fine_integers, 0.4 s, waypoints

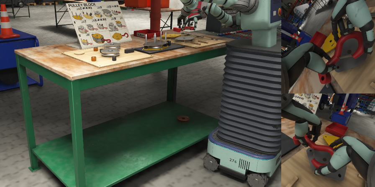R 479 49 948, 3 53 -85, 100 -4 1, 48, tips 13 -2 104, 13 79 105, 5 38 52. L 504 115 949, 1 1 -100, -92 38 -1, 5, tips 14 -27 104, 14 -52 105, 5 -37 53. Base. Camera -564 1888 1248, 58 -73 -35, -78 -63 1
47934,4888,94811,-19471,-18745,-5643,4782,1318,-203,10425,1290,7905,10536,513,3772,5244,50425,11452,94880,-17348,25981,6,499,1368,-2687,10408,1405,-5156,10469,543,-3736,5277,0,0,0

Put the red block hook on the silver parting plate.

47996,12237,97053,-18392,-19576,-5446,3276,1419,2478,10342,1409,5188,10416,513,3777,5240,49737,18951,97179,-18617,25022,123,0,1411,-4795,9605,1675,-3084,9596,541,-3744,5278,1,-8,0
